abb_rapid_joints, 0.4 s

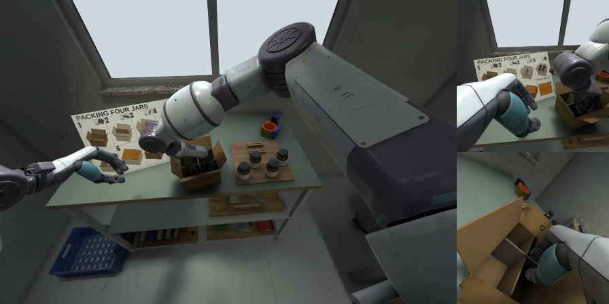R joints 114 8 -123 92 -85 99 -18, 615 -13 927, -17 -6 -98, 8 -100 4, 12, tips 21 41 153, 30 74 154, 6 74 154. L joints 22 51 0 133 58 -70 48, 561 241 1066, 6 -51 -86, -100 -3 -6, 21, tips 22 -37 153, 29 -79 155, 6 -78 154. Torso joints 522. Base. Head -14 46. Camera 162 -20 1497, 68 -17 -72, -25 -97 0
T_ROB_R: MoveAbsJ [113.7,8.5,-122.7,91.7,-85.0,98.8,-18.4], vmax, fine, tool0;
T_ROB_R: g_MoveTo 12.3;
T_ROB_R: Set_thumb [21.3,41.4,152.8];
T_ROB_R: Set_index [29.8,74.3,154.3];
T_ROB_R: Set_middle [5.7,74.1,154.2];
T_ROB_L: MoveAbsJ [21.5,51.3,0.0,133.2,57.6,-69.9,48.5], vmax, fine, tool0;
T_ROB_L: g_MoveTo 20.7;
T_ROB_L: Set_thumb [21.5,-37.3,153.3];
T_ROB_L: Set_index [29.3,-78.6,154.7];
T_ROB_L: Set_middle [5.8,-78.2,154.0];
Set_torso [522.1];
Set_base [0.0,0.0,0.0];
Set_head [-14.4,45.8];

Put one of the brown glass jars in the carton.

T_ROB_R: MoveAbsJ [114.1,8.6,-122.5,92.0,-84.8,99.1,-18.4], vmax, fine, tool0;
T_ROB_R: g_MoveTo 22.3;
T_ROB_R: Set_thumb [21.3,36.4,152.8];
T_ROB_R: Set_index [29.8,79.0,154.6];
T_ROB_R: Set_middle [5.9,78.6,154.3];
T_ROB_L: g_MoveTo 20.4;
T_ROB_L: Set_thumb [21.6,-37.1,153.1];
Set_base [-0.1,0.0,0.0];
Set_head [-14.4,45.7];
